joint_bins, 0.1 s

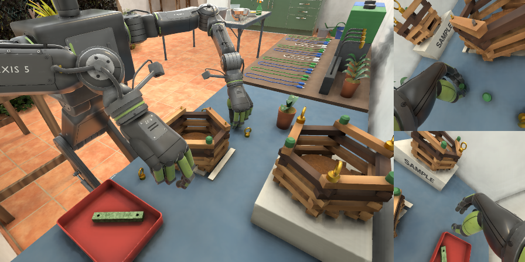R joints 115 44 -113 102 73 -62 64, 557 -188 161, 0 0 -100, 100 1 0, 33, tips 15 23 125, 24 71 125, 7 71 125, -10 40 66, -21 39 60. L joints 97 57 -116 102 85 -33 8, 509 218 16, -1 -1 -100, -77 64 0, 13, tips 15 -32 125, 24 -61 125, 6 -57 126, -10 -40 66, -21 -39 59. Torso joints 392. Base. Camera 758 -379 482, -45 64 -62, 83 56 -3

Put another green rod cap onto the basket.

128 128 128 128 128 128 128 89 128 128 128 128 128 128 128 128 128 128 128 128 128 128 128 128 128 128 128 128 128 128 0 128 128 128 128 130 128 128 128 128 128 128 128 128 128 128 128 128 128 128
